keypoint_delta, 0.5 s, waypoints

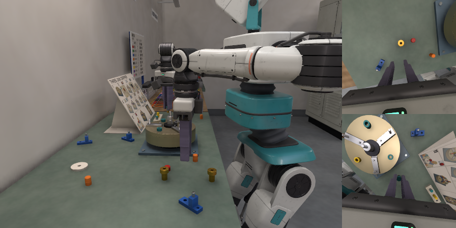R -18 236 1078, 0 100 1, -67 0 74, 15. L 39 272 617, 0 100 1, 20 -1 98, 34. Base. Camera 1192, 0 24 97, 100 1 0

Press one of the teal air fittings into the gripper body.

R481492428492499514507500485 L514527407460502489540500504 B500500500
